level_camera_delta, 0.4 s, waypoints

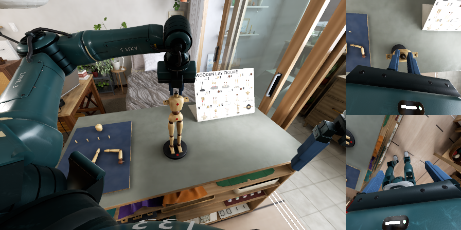R 268 208 99, 0 100 0, 85 0 -52, 110. L 12 236 435, 1 90 43, 100 -1 1, 21. Base. Head 31 38. Camera 571, 0 62 78, 100 0 0

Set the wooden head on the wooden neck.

L491476492498498500529 B500500500
